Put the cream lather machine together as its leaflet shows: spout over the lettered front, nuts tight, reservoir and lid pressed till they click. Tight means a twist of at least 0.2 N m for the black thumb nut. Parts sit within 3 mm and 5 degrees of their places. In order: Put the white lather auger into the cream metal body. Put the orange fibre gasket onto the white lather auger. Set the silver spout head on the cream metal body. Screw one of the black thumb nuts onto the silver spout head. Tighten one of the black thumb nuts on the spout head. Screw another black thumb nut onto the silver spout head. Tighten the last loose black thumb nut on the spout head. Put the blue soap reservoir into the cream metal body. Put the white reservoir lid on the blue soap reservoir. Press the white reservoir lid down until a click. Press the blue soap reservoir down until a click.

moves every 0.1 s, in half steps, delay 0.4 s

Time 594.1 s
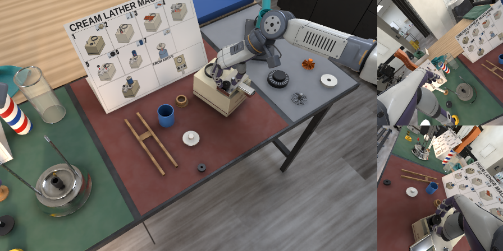C557 R527664391500600500400500499026t514526624i524567625m506568626r490540566l479539559e607604337 L420596298500600500554500416096t515512623i521394624m504394625r487393622l472396602e405595214

R499508502501468498500
R498506499501474498500
R501504498500486500500
hold
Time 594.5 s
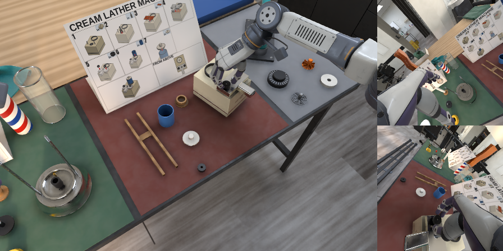C557 R527664391500600500403500475026t514526624i524567625m506568626r490540566l479539559e599607339 L420596298500600500554500416096t515512623i521394624m504394625r487393622l472396602e406595214

R502500501
hold
hold
hold
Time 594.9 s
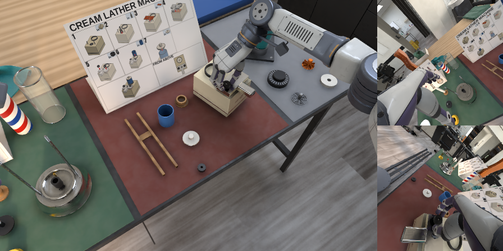C557 R527665391500600500411500454026t514526624i524567625m506568626r490540566l479539559e592608340 L420597298500600500554500416096t515512623i521394624m504394625r487393622l472396602e406595214

R498500499
hold
hold
hold
Rt501505500i499496500m500494500
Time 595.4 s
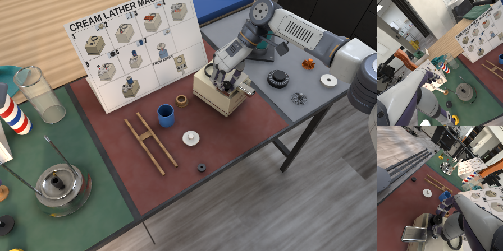C557 R527665391500600500411500454026t514526624i524567625m506568626r490540566l479539559e592608340 L420596298500600500554500416096t515512623i521394624m504394625r487393622l472396602e406595214

hold
Rt500505500i500496500m500494499
Rt500499500i500496500m500499499
Rt500503499i500499500m500497499
Rt501508498i499498499m500495498r500500498l500500499
Rt501513496i499496498m499493497r500500497l501500497
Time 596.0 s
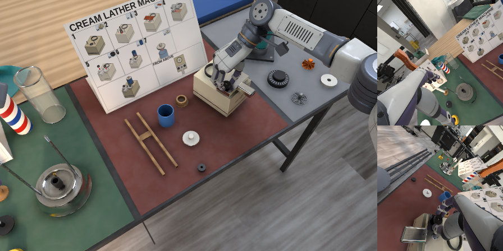C557 R527665391500600500411500454020t515529625i524564625m506564626r490540566l479539559e592608340 L420596298500600500554500416096t515512623i521394624m504394625r487393622l472396602e405595214

hold
Rt501512497r500500497l501501497
R500498500500504500500t501511497i499495499r500500497l500500497
R500498500500514500500
R500498500500522500500r500500497l500500498
R500500500500528500500
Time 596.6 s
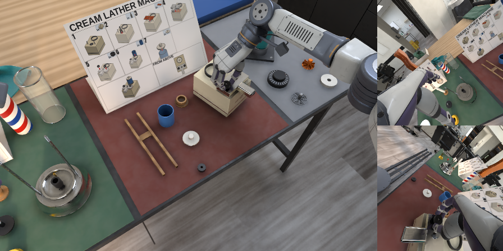C557 R527665391500600500411500454017t515530624i524563625m506563625r490540563l479539557e592608340 L420596298500600500554500416096t515512623i521394624m504394625r487393622l472396602e406595214

R500500500500532500500t501510498i500497499m500494499r500501497l500501498
R500498500500534500500t500508498m500495499
R500500500500532500500l500501499e535486492
R500500500500532500500r500501499l500501499
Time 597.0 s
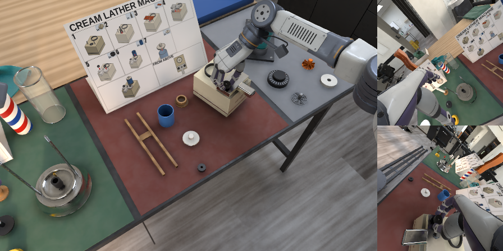C557 R527665391500600500407500462017t515530624i523562625m506563625r490540560l479539554e595607339 L420596298500600500554500416096t515512623i521394624m504394625r487393622l472396602e405595214

R500498500500532500500t501508498
R500500500500532500500
R502500501502532501500r499501499l500501500
R502500501502532501500
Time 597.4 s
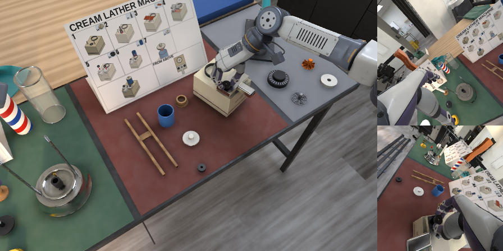C557 R527665391500600500401500483018t515530624i524562625m506563626r490541558l479540552e603606338 L420596298500600500554500416096t515512623i521394624m504394625r487393622l472396602e405595214

R500500500500530500500
R500500500500526500500
R500500500500520500500e509484495
hold
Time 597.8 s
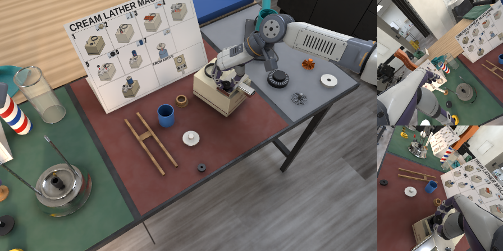C557 R527665391500600500401500510018t514530624i524562625m506563626r490542557l478541551e609603336 L420596298500600500554500416096t515512623i521394624m504394625r487393622l472396602e406595214

hold
hold
R500500500500510500500
R500502500500522500500
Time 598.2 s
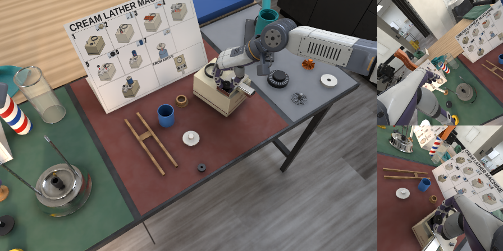C557 R527665391500600500404500528018t514530624i524562625m506563626r490542557l478542551e612601335 L420596298500600500554500416096t515512623i521394624m504394625r487393622l472396602e406596214

R500502500500530500500
R500502500500534500500
R500502500500538500500
R500502500498538499500t503508498m500494497e494470499
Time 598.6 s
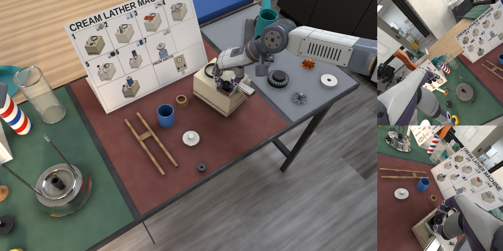C557 R527665391500600500406500533018t514530624i524562625m506563626r490542557l478542551e612600335 L420596298500600500554500416096t515512623i521394624m504394625r487393622l472396602e406596214

R500500500498536499500
R500500500500536500500
R500500500500538500500
R500500500500538500500e494506504
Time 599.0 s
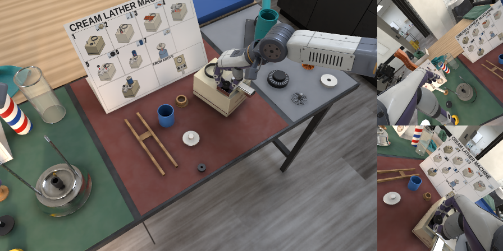C557 R526665391500600500417500555018t514530624i524562625m506563626r490542557l478542551e613596334 L420596298500600500554500416096t515512623i521394624m504394625r487393622l472396602e406596214

R500500500500538500500t504509498r500501499
R502502501500538500500m500493498
R500500500500538500500i499497499
R500500500500538500500t504511497m500492497
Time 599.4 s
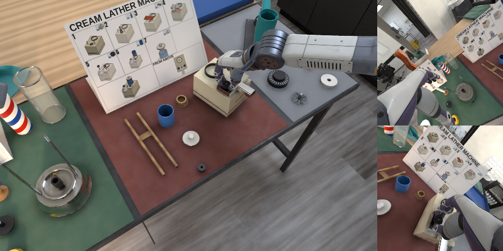C557 R526665391500600500435500576017t514530624i524562625m506563626r490542557l478542551e611591334 L420597298500600500554500416096t515512623i521394624m504394625r487393622l472396602e405595214

R498502499500538500500i498496499
R498500499500538500500
R500500500500536500500e472492507
R500500500500536500500
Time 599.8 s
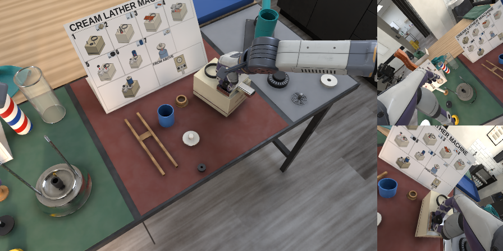C557 R526665391500600500458500591017t514530624i524562625m507563626r490543556l478542551e609592335 L420596298500600500554500416096t515512623i521394624m504394625r487393622l472396602e405595214

R500500500498534499500
R500500500498526499500
R501500498501514498500
R503500499501506498500t507511497i499496499m499492497
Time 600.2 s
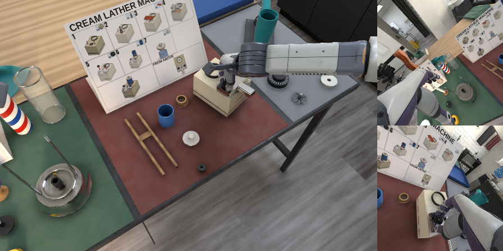C557 R526665391500600500481500598017t514531624i523562625m507563626r490543556l478542551e605592336 L420596298500600500554500416096t515512623i521394624m504394625r487393622l472396602e405595214

hold
hold
Rt507518494i498492497m499488495r500500501
Rt508528489i498487495m499484492
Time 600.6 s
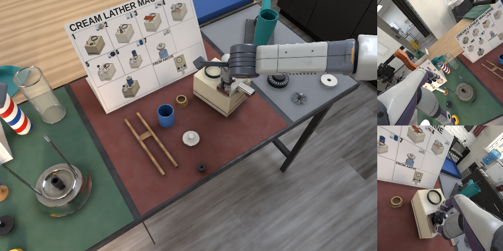C557 R526665391500600500503500600017t513531624i523562625m507563626r490543556l478542551e600591337 L420597298500600500554500416096t515512623i521394624m504394625r487393622l472396602e405595214

Rt508529488i498486495m499483492
Rr500500499
hold
Rm500485493
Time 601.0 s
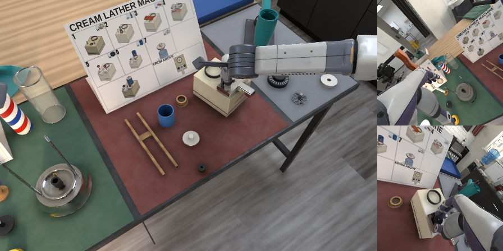C557 R526665391500600500504500600016t514531624i524562625m506563626r490543556l478542551e600591338 L420597298500600500554500416096t515512623i521394624m504394625r487393622l472396602e405595214

R500500500500502500500
R500500500500508500500
R500500500500514500500
R502500501500518500500
R502500501500520500500i496486494l500500499
R500500500500522500500
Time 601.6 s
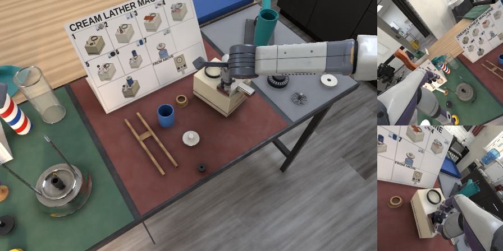C557 R526665391500600500504500600014t514532624i525561625m505562625r490543556l478542551e600591337 L420596298500600500554500416096t515512623i521394624m504394625r487393622l472396602e405595214

R500500500500522500500e477494502
R500500500500522500500
R502500501500522500500
R502500501500520500500
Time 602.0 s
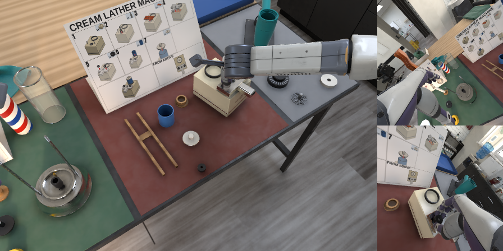C557 R526665391500600500516500599014t514532624i525561625m505561625r490543556l478542551e597592338 L420597298500600500554500416096t515512623i521394624m504394625r487393622l472396602e405595214

R503500499500516500500
hold
R503502499498504499500
hold
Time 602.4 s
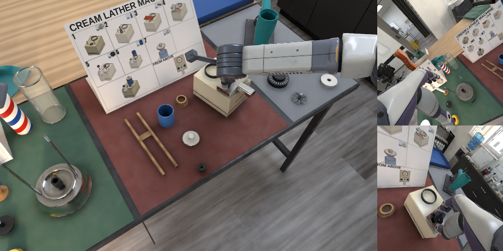C557 R526665391500600500531500595014t513532624i524561624m505562625r490543556l478542550e593591339 L420597298500600500554500416096t515512623i521394624m504394625r487393622l472396602e406595214

hold
R503502499500508500500
R503502499500514500500
R503500499500518500500t510529488
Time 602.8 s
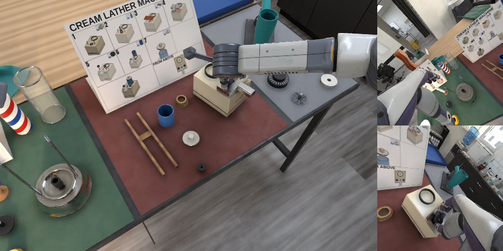C557 R526665391500600500537500593014t513532624i524561624m505562625r490543556l478542550e591591339 L420597298500600500554500416096t515512623i521394624m504394625r487393622l472396602e406595214

R502500501500522500500
R502500501500522500500
R503500499500522500500
R502500501500522500500
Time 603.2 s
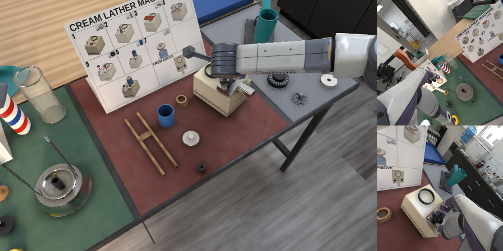C557 R526665391500600500542500591014t513532624i524561624m505562625r490543556l478542550e590592339 L420597298500600500554500416096t515512623i521394624m504394625r487393622l472396602e406595214

R502500501500522500500e478498500
R501500498500520500500
R501500498500518500500t513529487
hold
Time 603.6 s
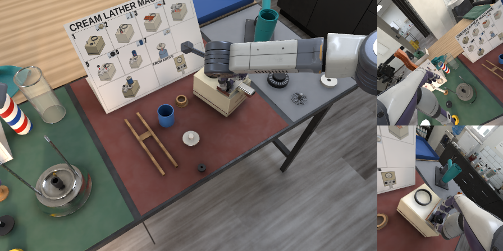C557 R526665391500600500553500585015t513532624i524561624m505562625r490543556l478542550e586592339 L420597298500600500554500416096t515512623i521394624m504394625r487393622l472396602e406595214

hold
hold
hold
Rt514536482i497481493m499481491
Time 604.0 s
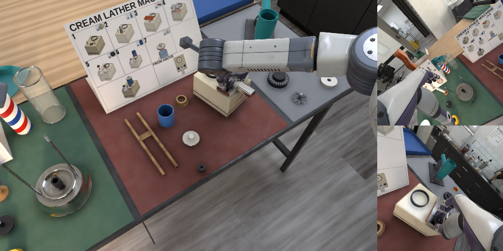C557 R526665391500600500565500576015t511532624i523561624m506562625r490543556l478542550e582592339 L420597298500600500554500416096t515512623i521394624m504394625r487393622l472396602e406595214

Rt515538481i497480492m499480490
Rt515538480
Ri497478491m503484491
R498500504i497476489m504490494
hold
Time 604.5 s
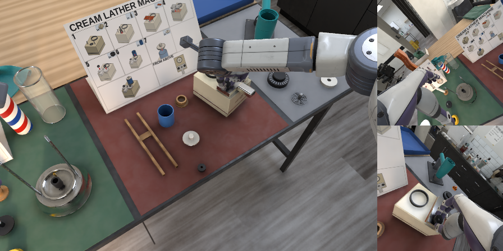C557 R526665391500600500567500575014t512532623i523562624m505561625r490543556l478542550e582592339 L420596298500600500554500416096t515512623i521394624m504394625r487393622l472396602e406595214

R497500505499504502500t512537480i493475488m503491495
R496500509500508500500t505535482i489487495m502488493
R496500509500512500500
R494498508502518501500i497479492m499488494
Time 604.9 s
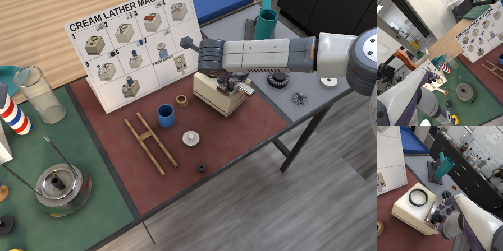C557 R527665390500600500567500574010t514533623i527562625m503554622r490543556l478542550e582593339 L420596297500600500554500416096t515512623i521394624m504394625r487393622l472396602e406595214

R495498511502522501500
R498498510500522500500
R500498509500522500500
R501500507502522501500
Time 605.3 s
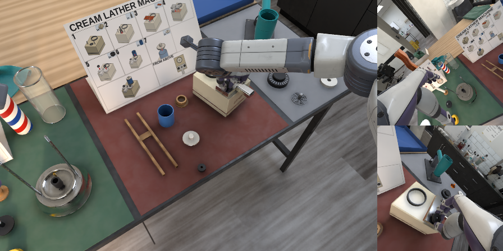C557 R527666390500600499570500571011t515534623i525564625m508555623r490543556l478542550e581593339 L420596297500600500554500416096t515512623i521394624m504394625r487393622l472396602e405595214

R502500505502522501500t512535482m502490494
R502498505500520500500
R502498505500516500500
hold
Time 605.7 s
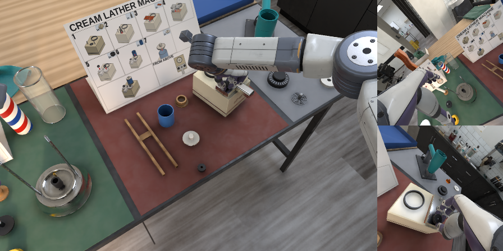C557 R526666390500600499581500559009t509535622i524563625m503554622r490543556l478542550e576595339 L420596297500600500554500416096t515512623i521394624m504394625r487393622l472396602e406595214

Rt514535482i496482492m500488493
hold
hold
Rt508519493i499490497m500494497
